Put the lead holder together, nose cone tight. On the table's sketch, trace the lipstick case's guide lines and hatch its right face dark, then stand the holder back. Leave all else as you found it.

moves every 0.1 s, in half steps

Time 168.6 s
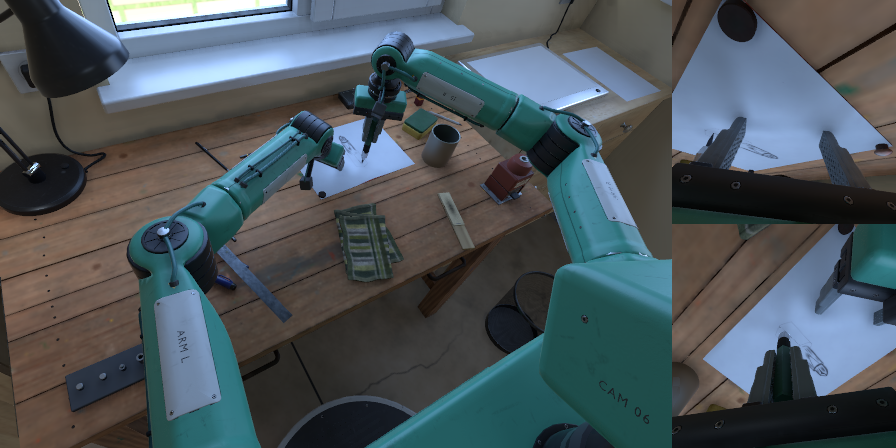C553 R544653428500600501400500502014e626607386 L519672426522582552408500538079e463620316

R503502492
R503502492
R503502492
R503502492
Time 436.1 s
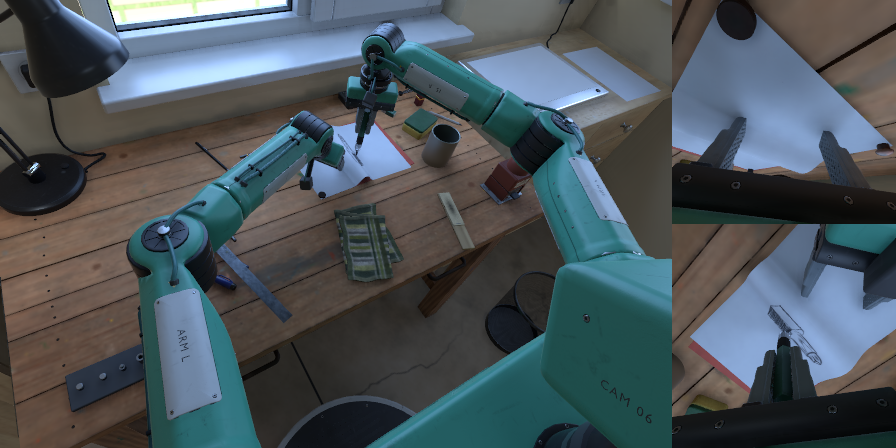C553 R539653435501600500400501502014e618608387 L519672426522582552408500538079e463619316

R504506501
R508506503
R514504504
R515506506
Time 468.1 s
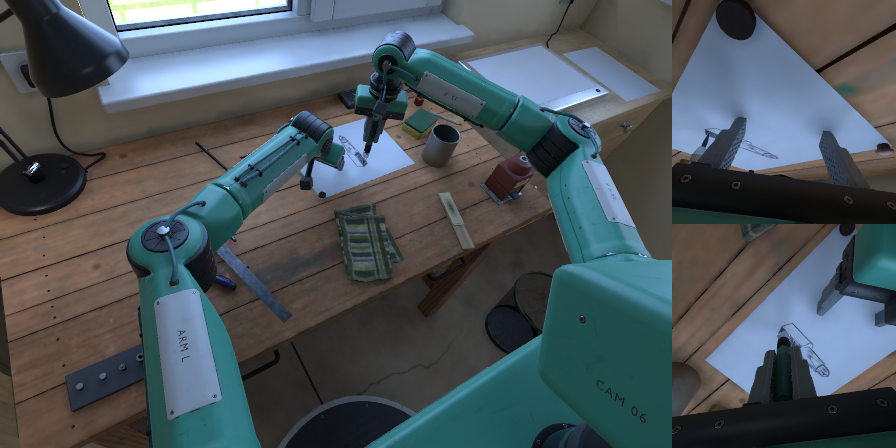C553 R544653428500600500400500502014e626608386 L519672426522582553408500538079e463619316

R500504498
R502504500
R506504503
R511504506
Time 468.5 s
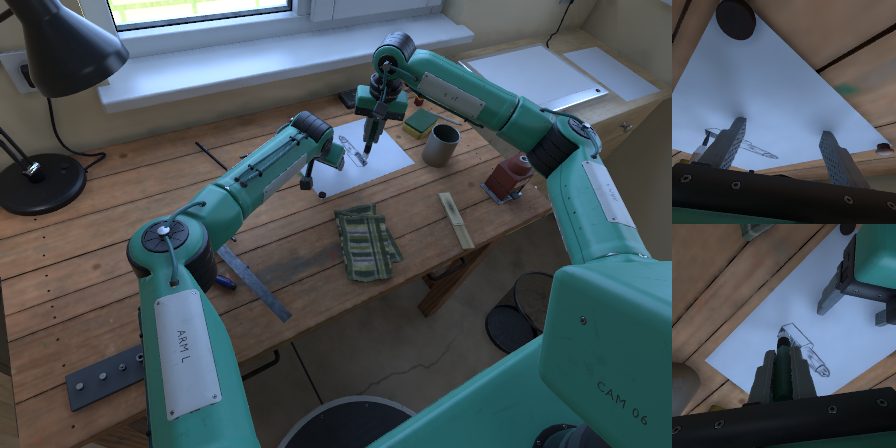C553 R544653428500600500400500502014e627608386 L519672426522582553408500538079e463619316

R513504508
R513504508
R511504508
R511504508
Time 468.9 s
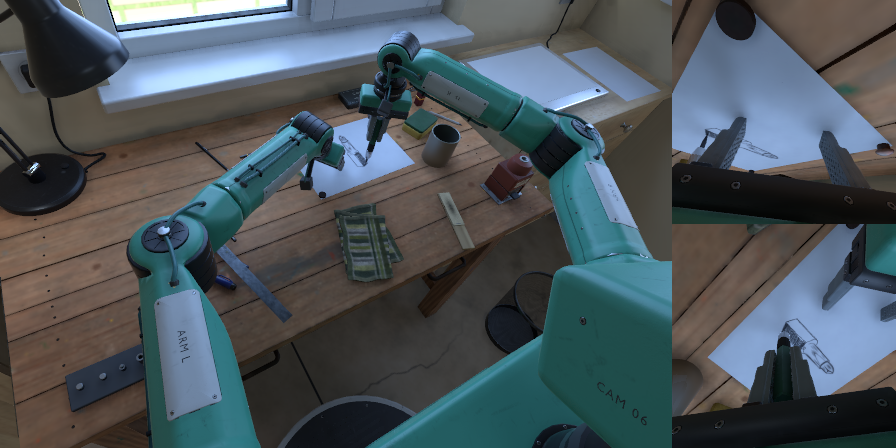C553 R547653430499600500400499502014e628609386 L519672426522582553408500538079e463619316

hold
R504502501
R502498498
R499492496
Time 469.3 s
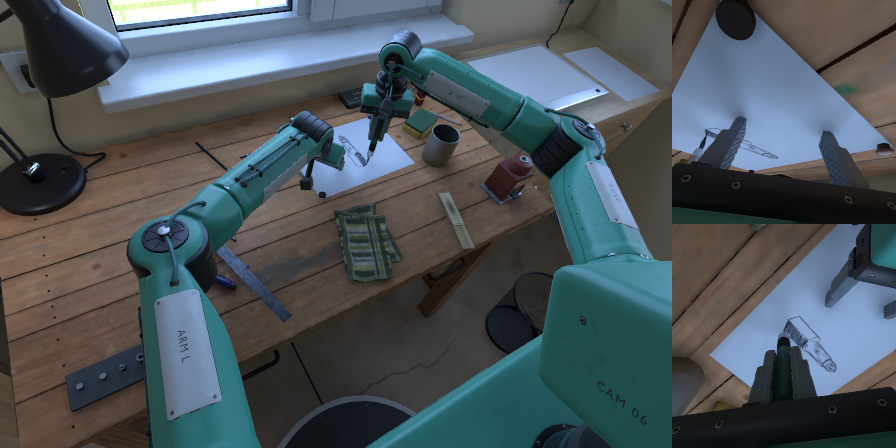C553 R547653430500600500400500502014e629608386 L519672426522582553408500538079e463619316

R488490488
R478492483
R482500485
R491504493
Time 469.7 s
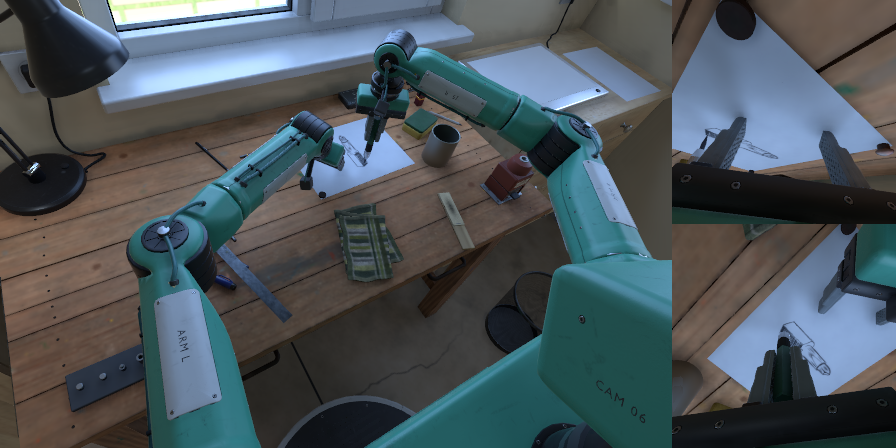C553 R544652428500600500400500502014e627608386 L519672426522582553408500538079e463619316

R498506498
R500506498
hold
R502502500
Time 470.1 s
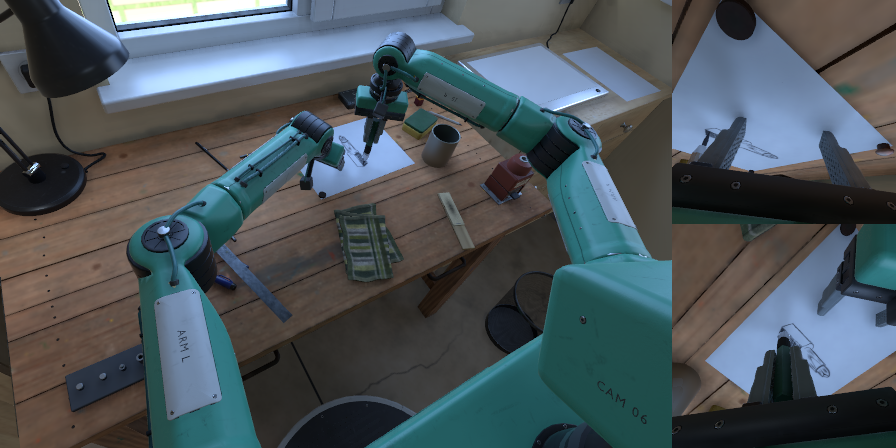C553 R544653428500600500400500502014e627609386 L519672426522582553408500538079e463619316

R505502505
R509502507
R511504508
R511504508
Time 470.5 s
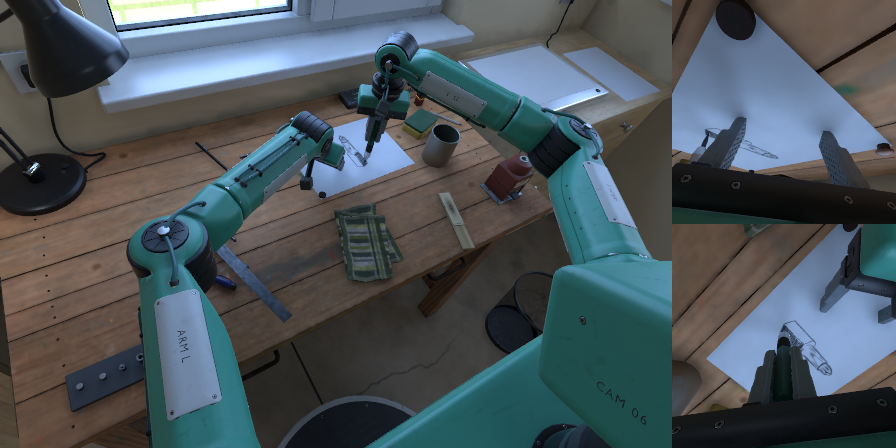C553 R546653429499600500400499502014e627609386 L519672426522582553408500538079e463619316

R511504508
R511504508e502494500
hold
hold
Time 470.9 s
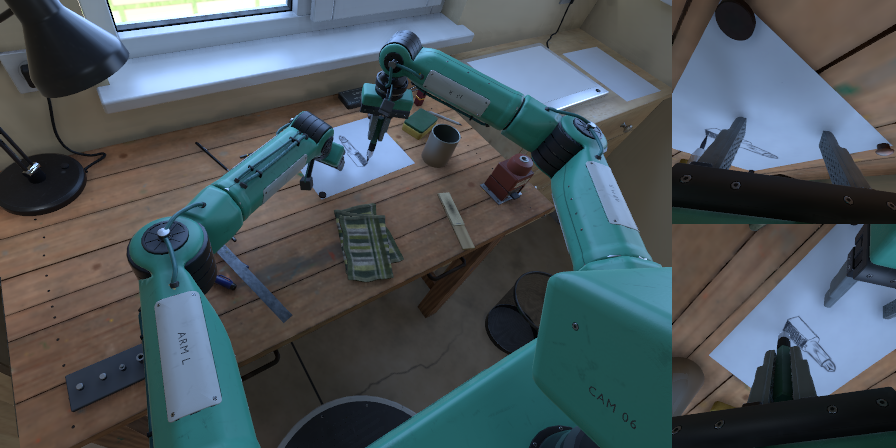C553 R547653430499600500400499502014e629608386 L519672426522582553408500538079e463620316

R502498500
R498492498
R488490488
R477492480
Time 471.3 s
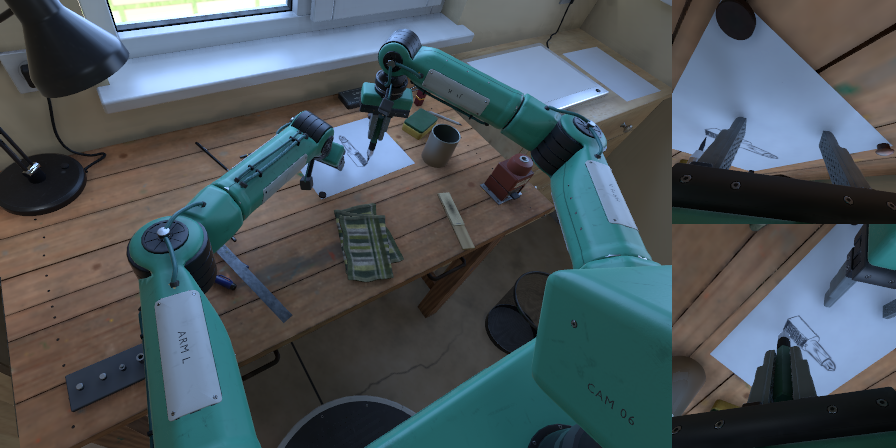C553 R547652430500600500400500502014e628607386 L519672426522582553408500538079e463620316

R480498485
R491502493
R499506496
R501506496
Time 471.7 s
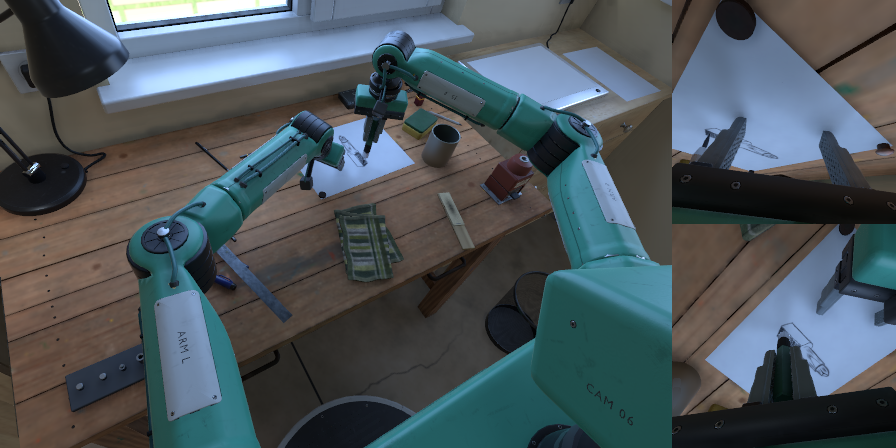C553 R544653428500600500400500502014e626607386 L519672426522582553408500538079e463620316

hold
R500502500
R505502505
R509502507
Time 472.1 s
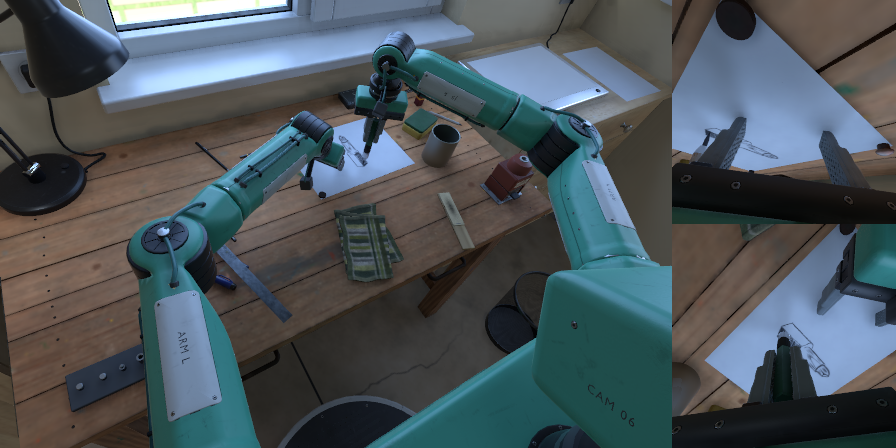C553 R544653428500600500400500502014e627608386 L519672426522582553408500538079e463620316

R511500508
R513502508
R511502508
R511502508
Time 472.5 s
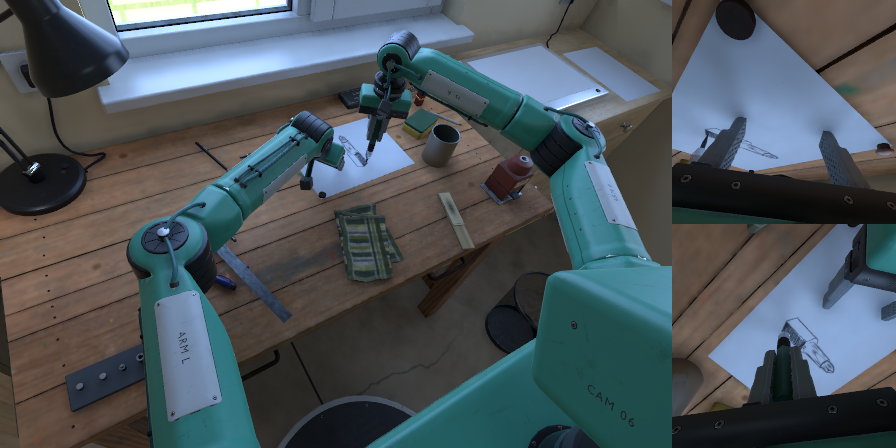C553 R547653430500600500400500502014e628608386 L519672426522582553408500538079e463620316

hold
hold
R500496498
R497490495
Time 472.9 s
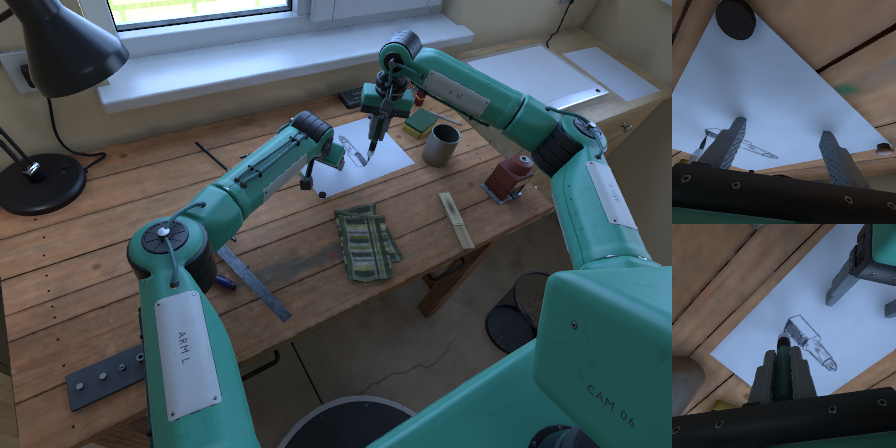C553 R548653431500600500400500502014e629607386 L519672426522582553408500538079e463620316

R485490490
R476494482
R480498485
R491500491
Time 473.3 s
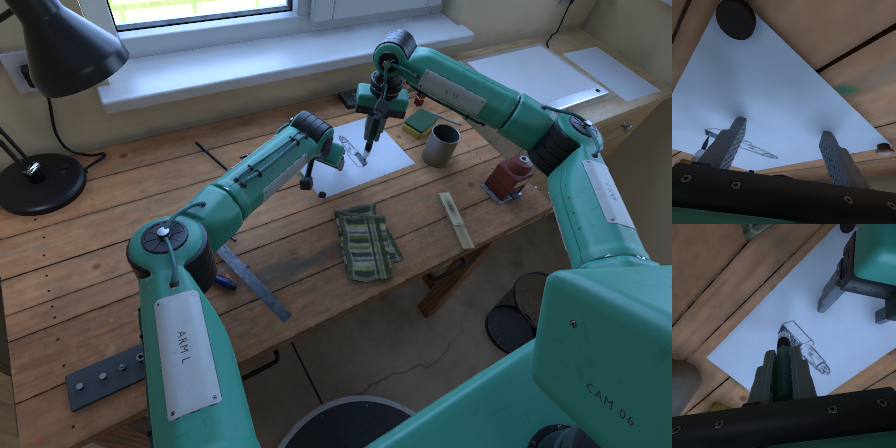C553 R544652428500600500400500502014e626607386 L519672426522582553408500538079e463620316

R497504495
R498506498
R500504498
R502502498
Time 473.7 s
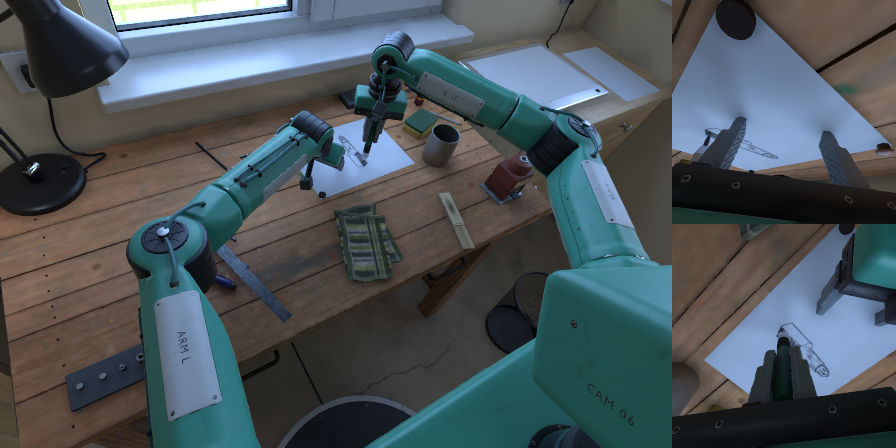C553 R544653428500600500400500502014e626608386 L519672426522582553408500538079e463620316

R506502503
R509502505
R511502508
R513502508
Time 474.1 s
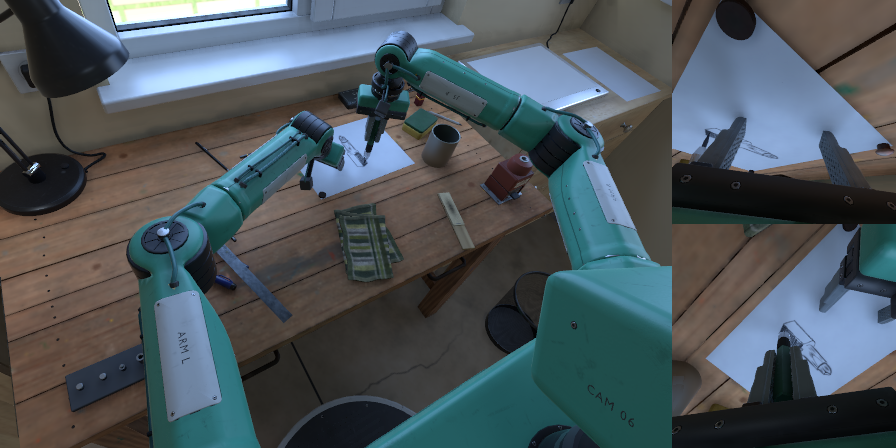C553 R545653429500600500400500502014e627608386 L519672426522582553408500538079e463620316

R511502508
R509502507
R505502505
hold
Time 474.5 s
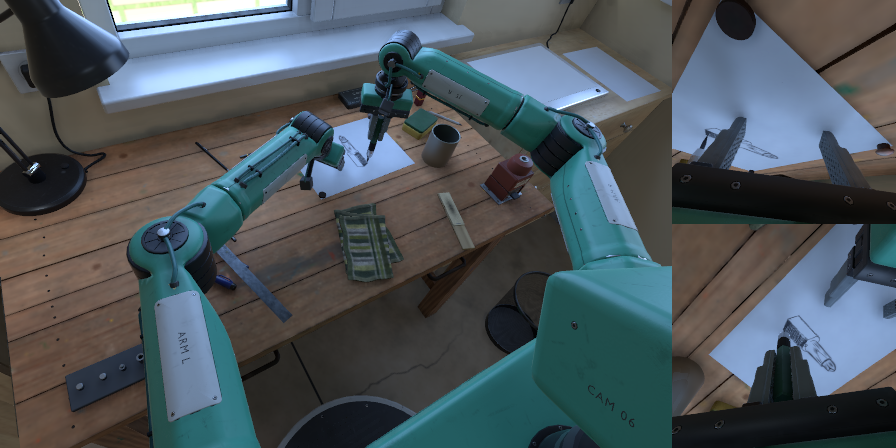C553 R547653431500600500400500502014e628608386 L519672426522582553408500538079e463620316

R500498500
R496492497
R485490490
R476494482
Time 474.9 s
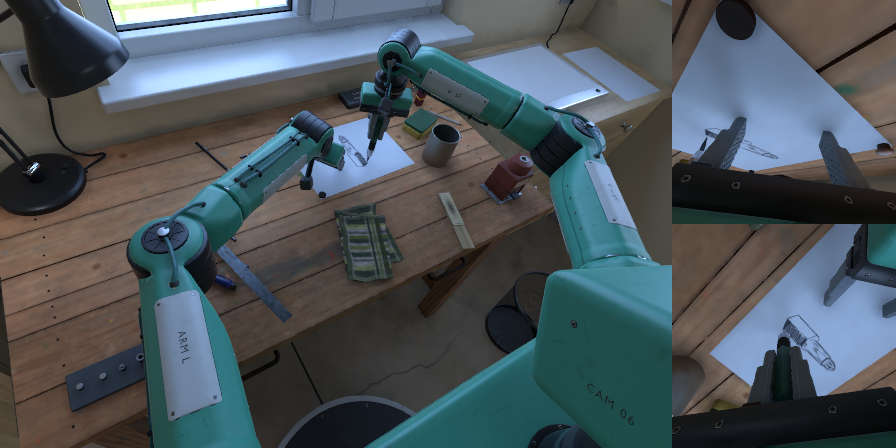C553 R546652430500600500400500502014e627607386 L519672426522582553408500538079e463620316

R480498485
R491502491
hold
R498498498
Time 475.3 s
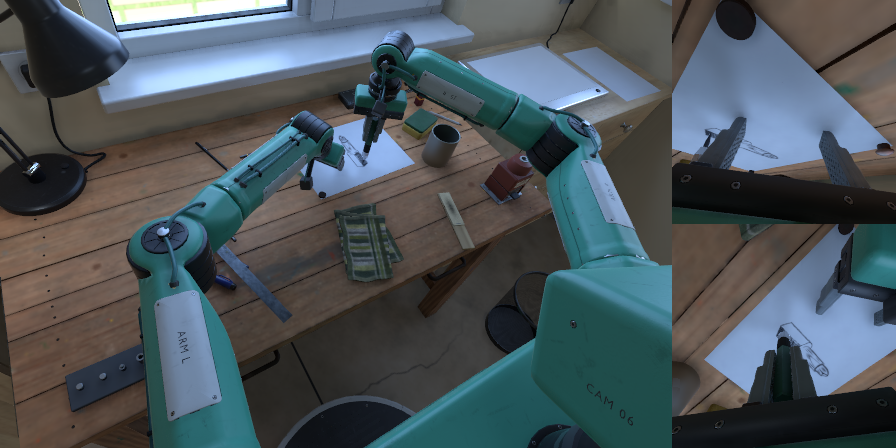C553 R544653428500600500400500502014e626607386 L519672426522582553408500538079e463620316

hold
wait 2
R500502498
R500506498
R500506498
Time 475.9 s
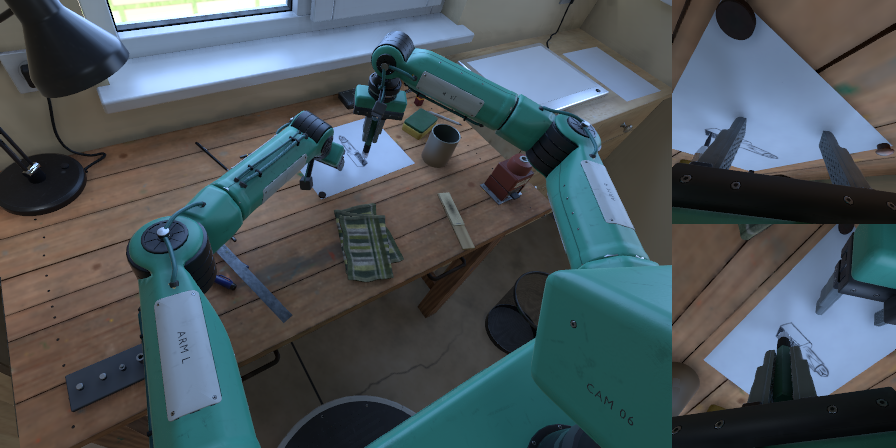C553 R544653428500600500400500502014e626608386 L519672426522582553408500538079e463620316

R502504500
R506504503
R511504506
R513504508
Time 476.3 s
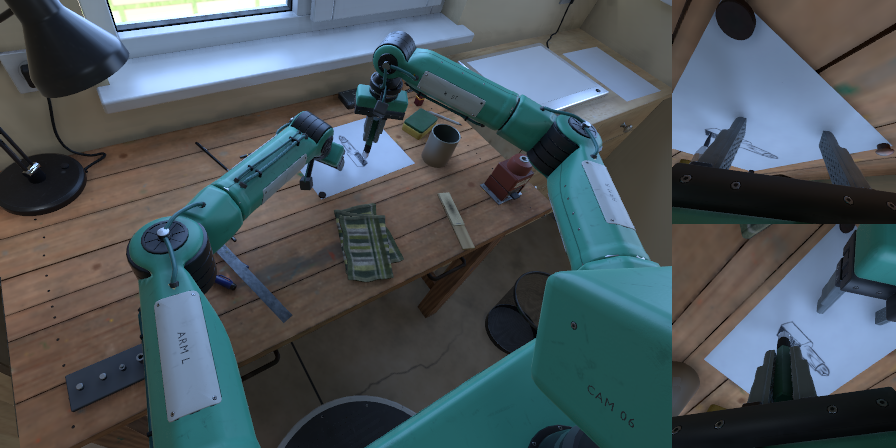C553 R545653429500600500400500502014e627608386 L519672426522582553408500538079e463620316

R513504508
R513504508
R513504506
hold
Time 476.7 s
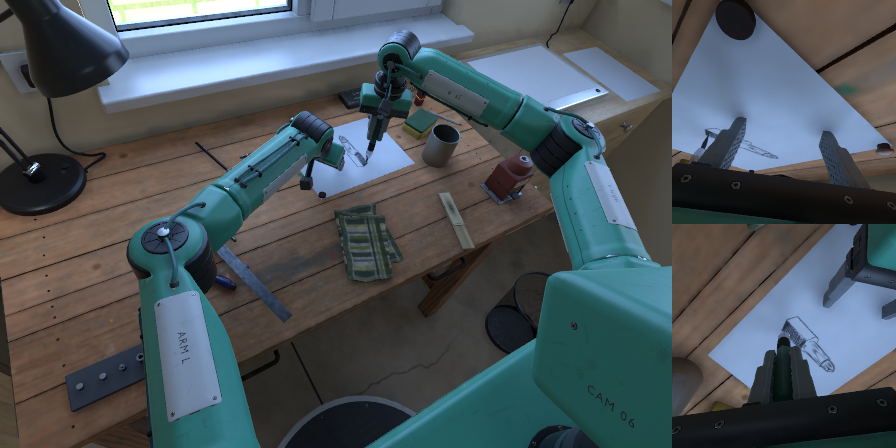C553 R547653430499600500400499502014e628608386 L519672426522582553408500538079e463620316

hold
R500498500
R498492498
R487490490
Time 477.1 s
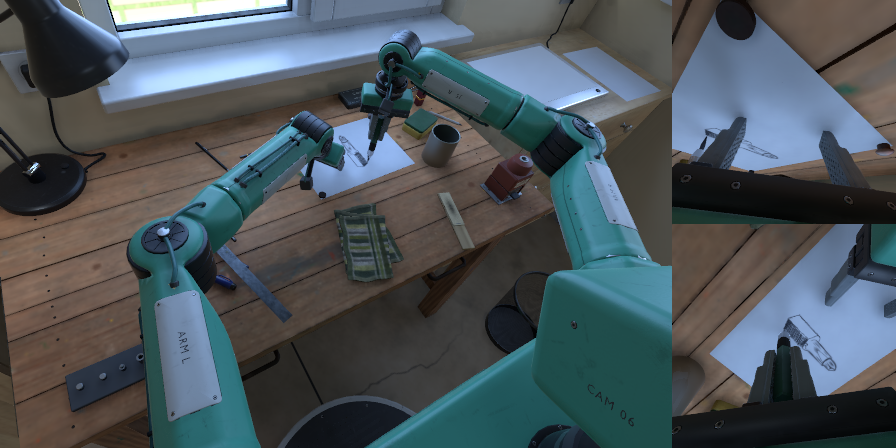C553 R547653431500600500400500502014e628608386 L519672426522582553408500538079e463620316

R478492483
R482496485
R491502493
R496506497
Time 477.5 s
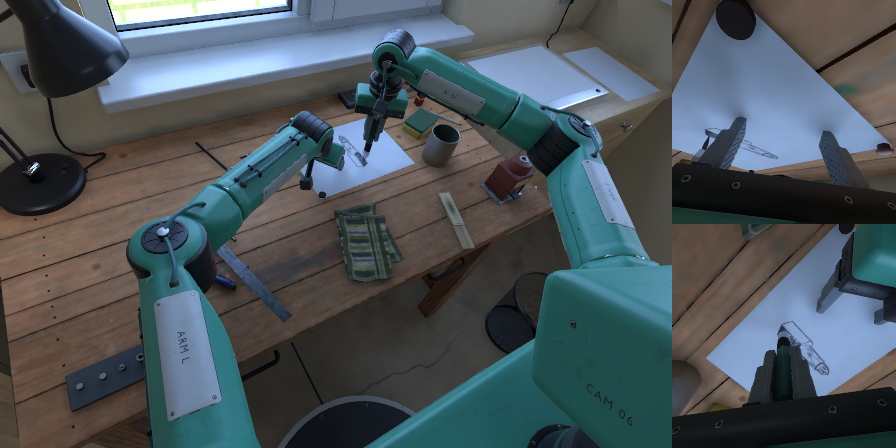C553 R544652428500600500400500502014e626607386 L519672426522582553408500538079e463620316

R498508498
R500504498
hold
R506502503
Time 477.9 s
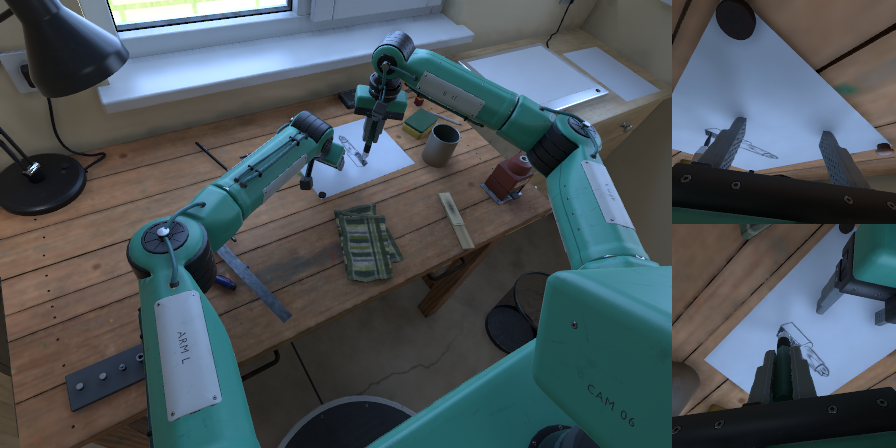C553 R544653428500600500400500502014e626608386 L519672426522582553408500538079e463620316

R509502505
R511502508
R511504508
R511504508
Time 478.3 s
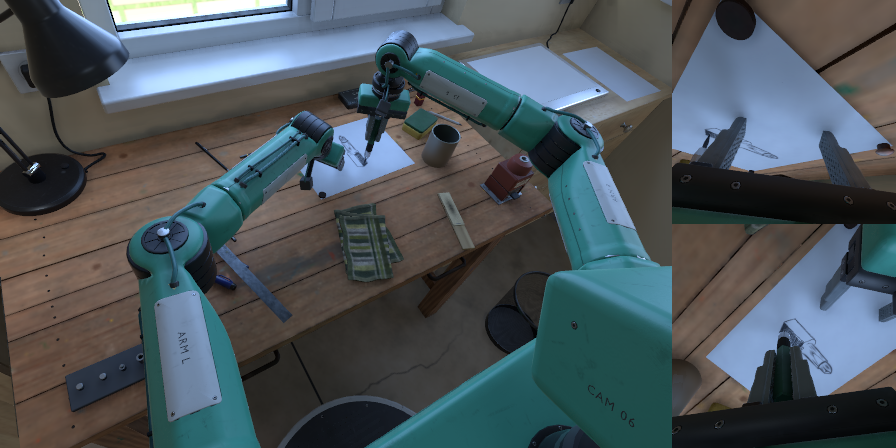C553 R546653430499600500400499502014e627608386 L519672426522582553408500538079e463620316

R511502508
hold
hold
R500496500
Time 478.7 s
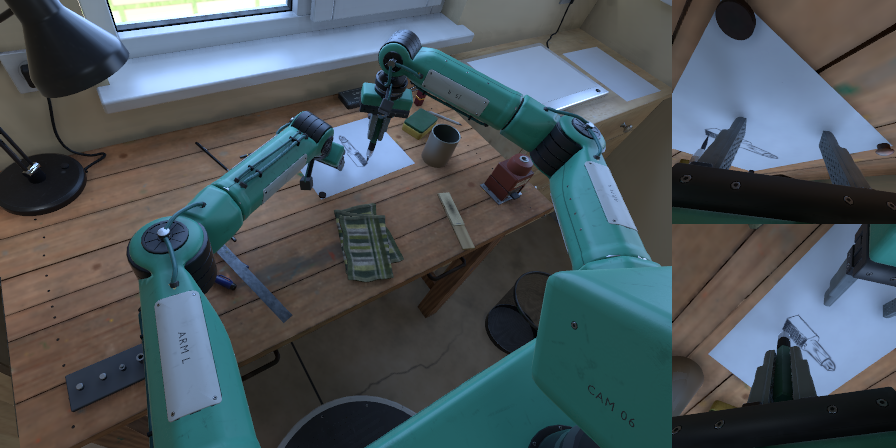C553 R547653431499600500400499502014e628608386 L519672426522582553408500538079e463620316

R496492497
R485490490
R476492482
R482498485
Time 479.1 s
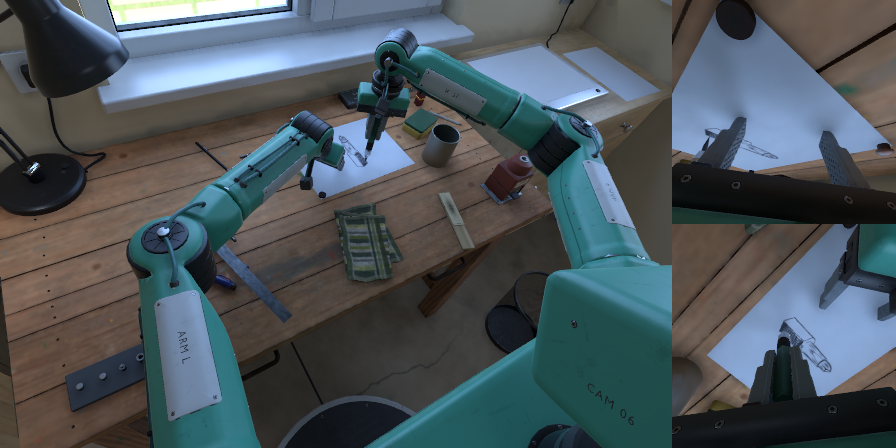C553 R545652429500600500400500502014e626607386 L519672426522582553408500538079e463620316

R491502493
R496506497
R498506498
R500504498
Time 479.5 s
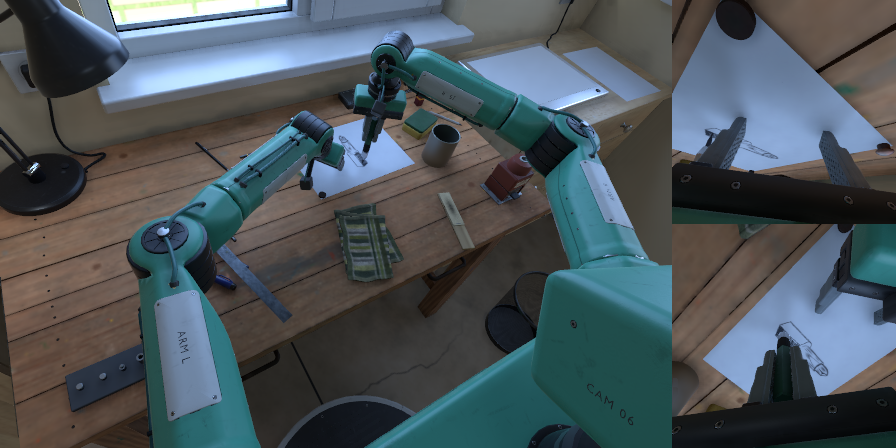C553 R543653429500600500400500502014e626608386 L519672426522582553408500538079e463620316

R502502500
R506502503
R509502505
R511502508
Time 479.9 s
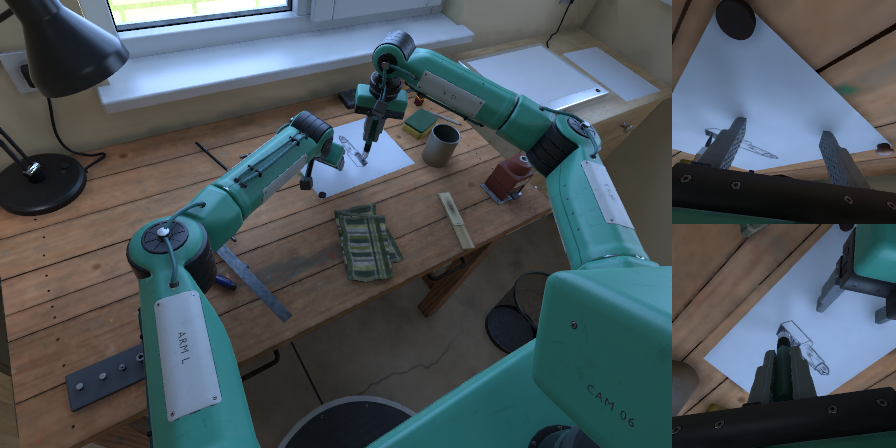C553 R544653429500600500400500502014e626608386 L519672426522582553408500538079e463620316

R511502508
R511502508
R511502508
hold
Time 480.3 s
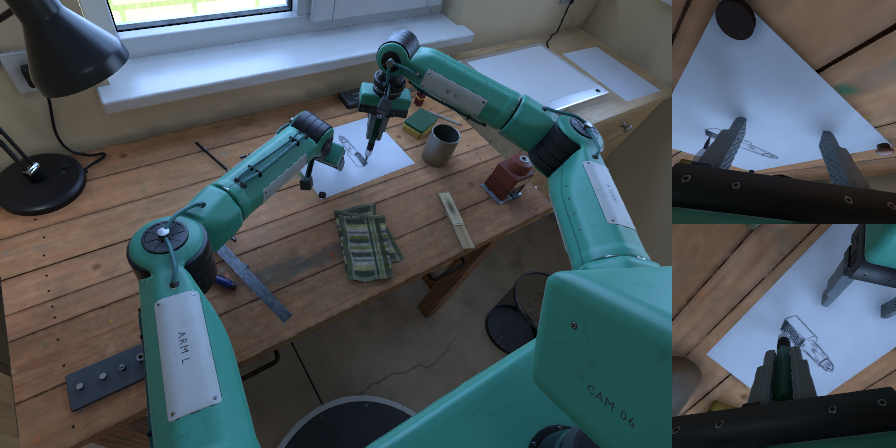C553 R546653431500600500400500502014e627608386 L519672426522582553408500538079e463620316

hold
R500496498
R497490495
R486490488
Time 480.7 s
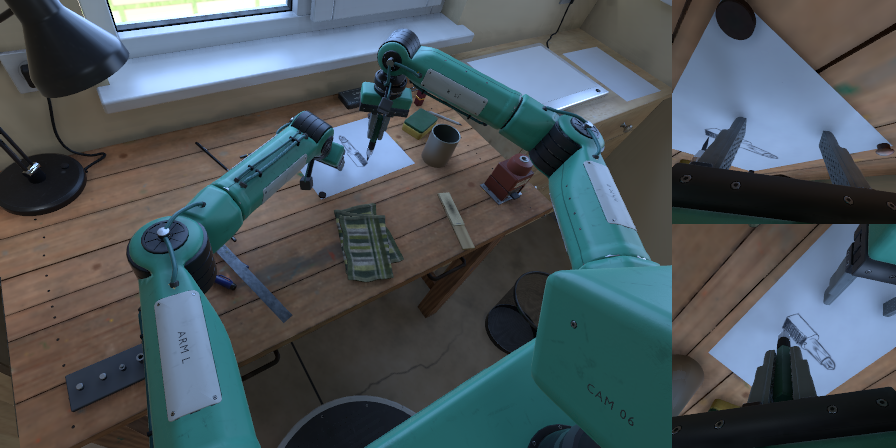C553 R547653431500600500400500502014e627608386 L519672426522582553408500538079e463620316

R476492482
R482498485
R491502493
R497506495
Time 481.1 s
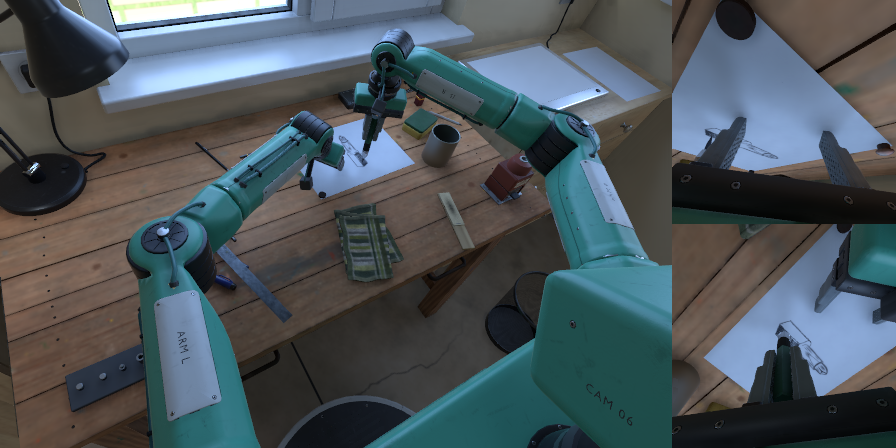C553 R543652429500600500400500502014e625608386 L519672426522582553408500538079e463620316

R498506498
R502504498
R504502501
R508502503
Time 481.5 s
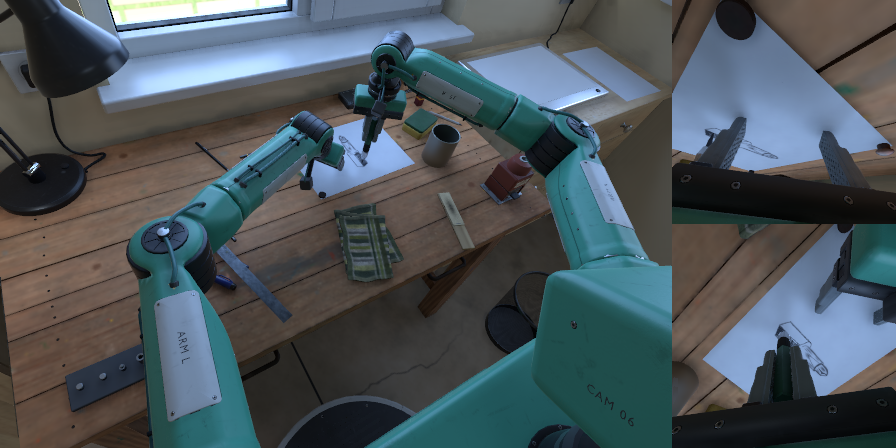C553 R543653429500600500400500502014e626608386 L519672426522582553408500538079e463620316

R509502507
R511502508
R513502508
R513502508
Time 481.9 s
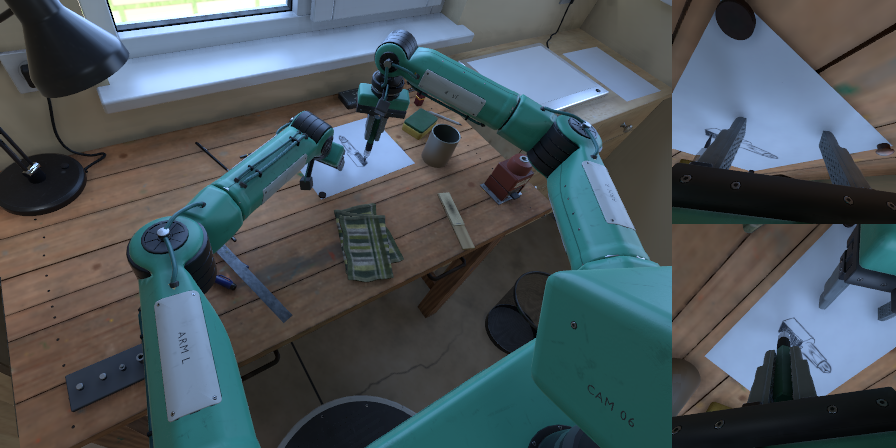C553 R545653430500600500400500502014e627608386 L519672426522582553408500538079e463620316

R511502506
R508502503
hold
R500496498
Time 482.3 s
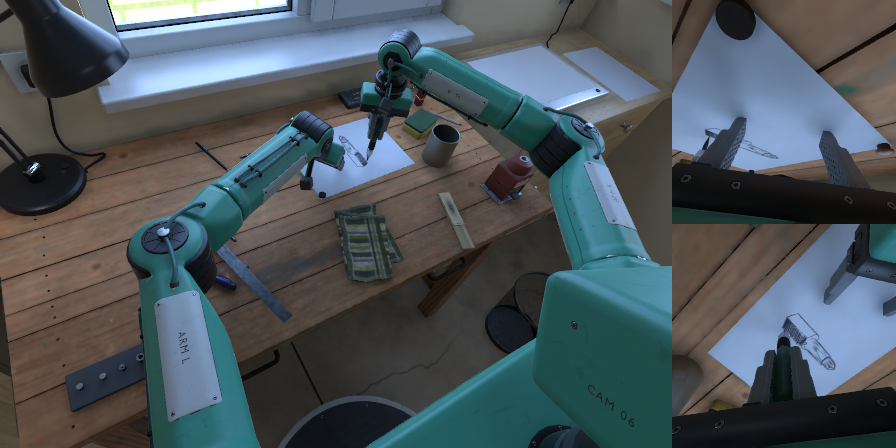C553 R547653431500600500400500502014e628608386 L519672426522582553408500538079e463620316

R497490495
R486490488
R476492482
R482498485
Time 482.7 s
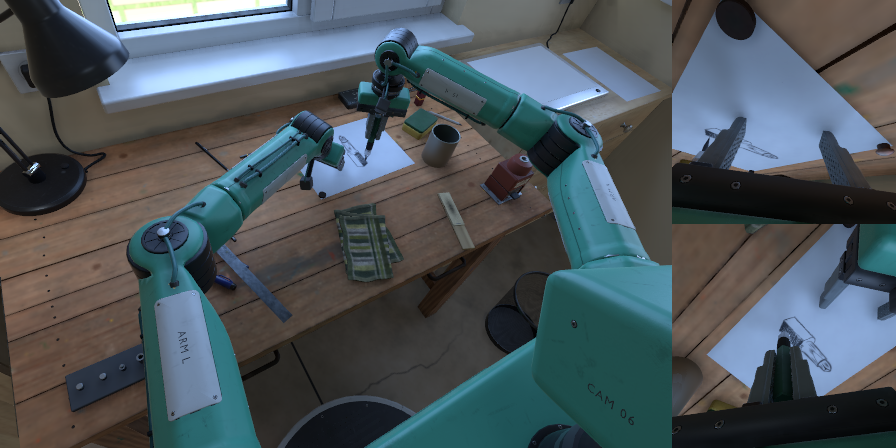C553 R545652429500600500400500502014e626607386 L519672426522582553408500538079e463620316

R491502493
hold
R498500498
hold
hold
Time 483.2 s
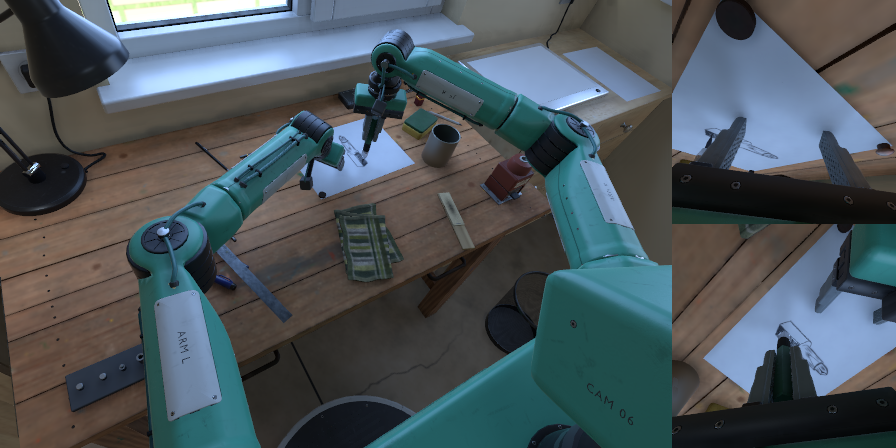C553 R543653429500600500400500502014e625608386 L519672426522582553408500538079e463620316

hold
R498502498
R498506498
R500504498
R502502500
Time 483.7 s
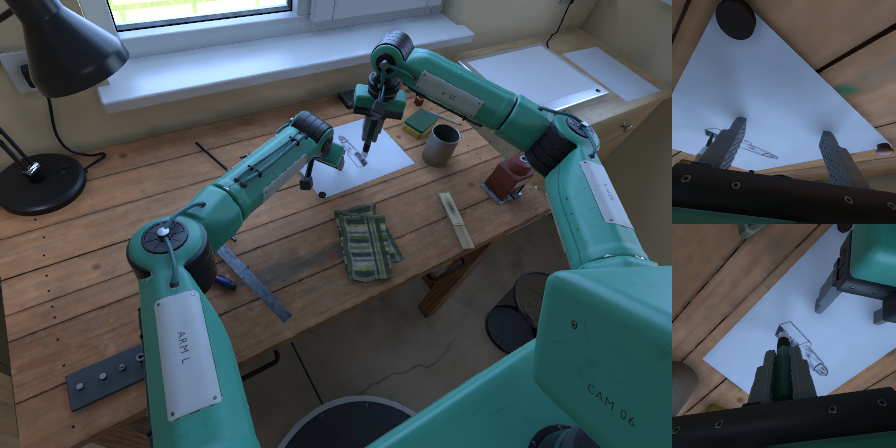C553 R543653429500600500400500502014e625608386 L519672426522582553408500538079e463620316

R505502505
R509502507
R511502508
R513502506
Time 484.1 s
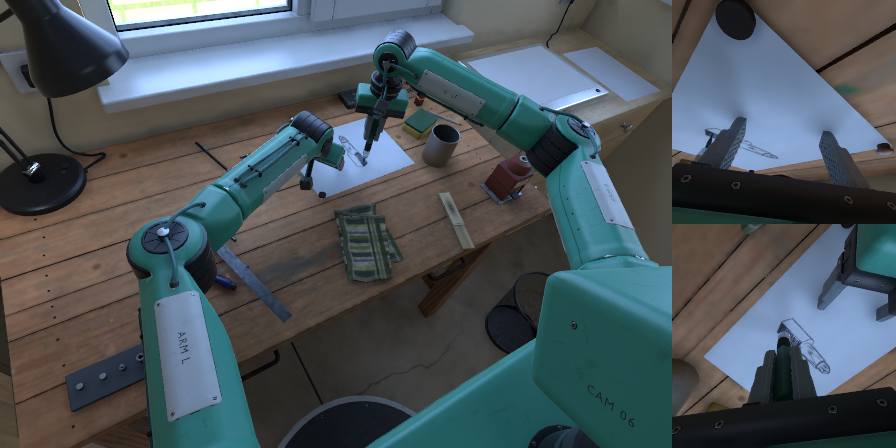C553 R545653430500600500400500502014e626608386 L519672426522582553408500538079e463620316

R511502506
R511502506
R507502505
hold
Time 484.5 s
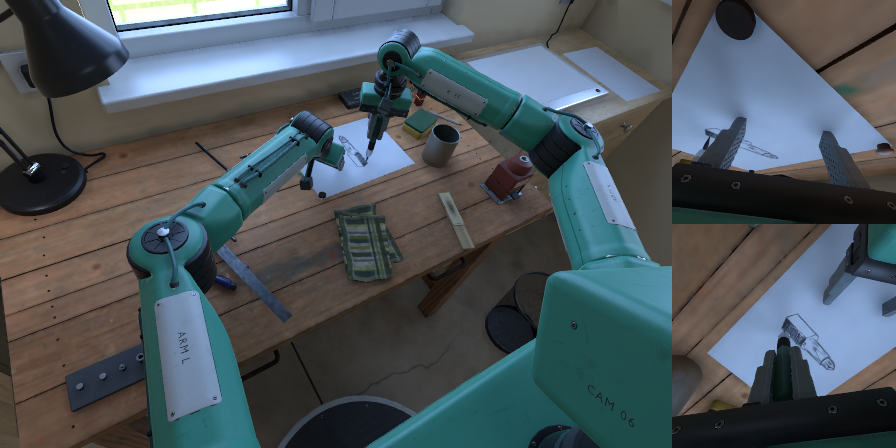C553 R547653431500600500400500502014e628608386 L519672426522582553408500538079e463620316

R500496498
R497490495
R486490488
R476494482
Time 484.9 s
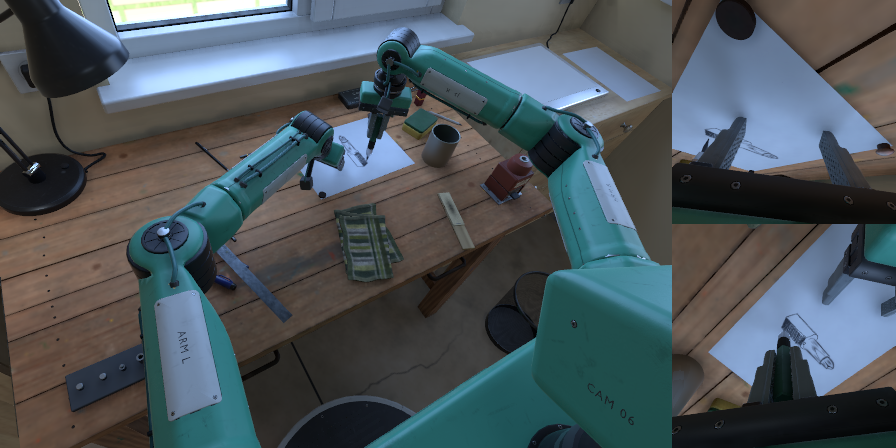C553 R546652431500600500400500502014e627608386 L519672426522582553408500538079e463620316

R482498485
R491502491
R497506495
R498506498
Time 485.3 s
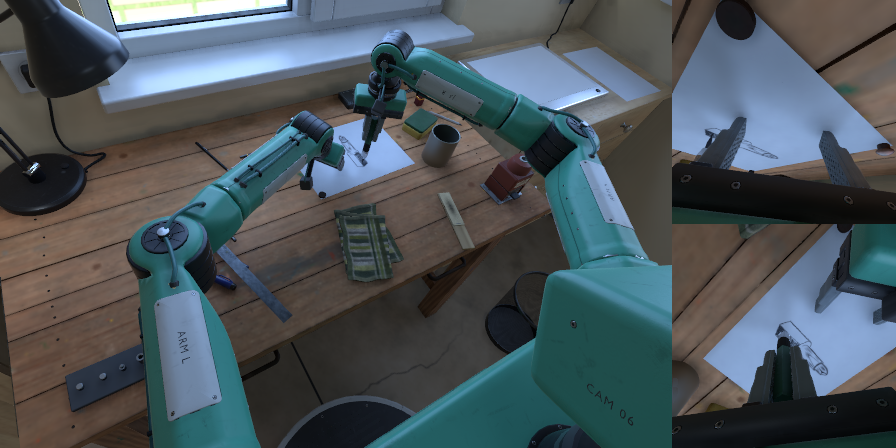C553 R543653429500600500400500502014e625608386 L519672426522582553408500538079e463620316

R500504500
R502502500
R506502503
R509502505
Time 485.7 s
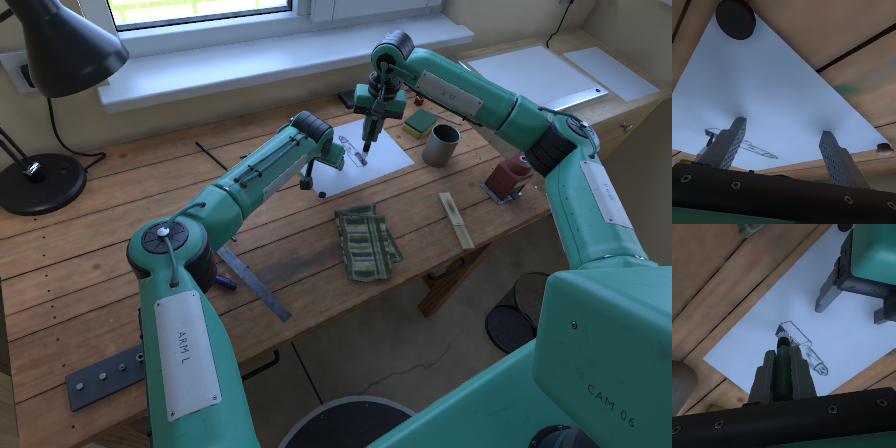C553 R544653429500600500400500502014e626608386 L519672426522582553408500538079e463620316

R511502508
R513502510
R513502508
R511502506
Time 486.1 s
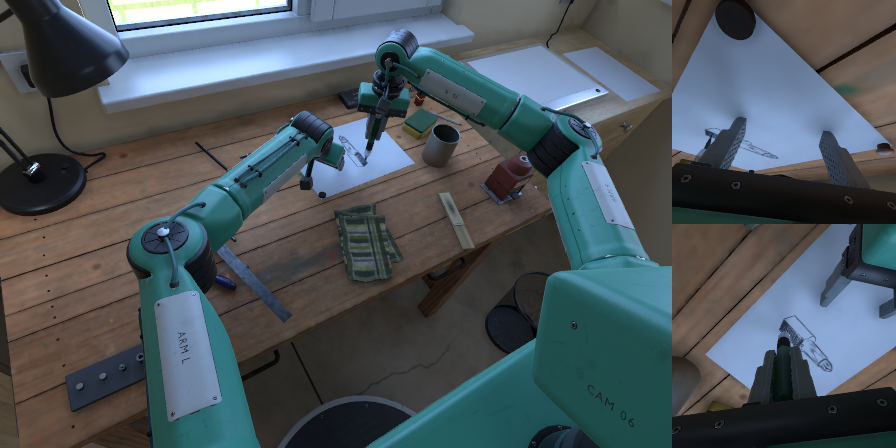C553 R546653431500600500400500502014e627608386 L519672426522582553408500538079e463620316

R508502503
hold
R500498498
R497492495
